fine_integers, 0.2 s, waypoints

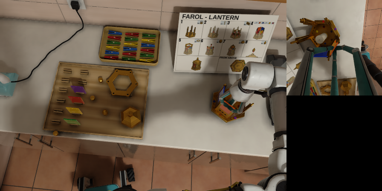R 344 -671 1033, -1 -1 -100, -62 78 0, 0, tips 0 -8 199, 5 4 199, -4 3 199. Base. Camera 63 -264 2041, 36 -6 -93, -16 -99 0
34362,-67134,103273,10277,-29536,93,0,0,-800,19872,457,352,19853,-360,346,19863,0,0,0

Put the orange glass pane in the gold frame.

34367,-67159,102930,10275,-29511,74,0,0,-784,19951,457,259,19853,-358,255,19863,-1,-10,0
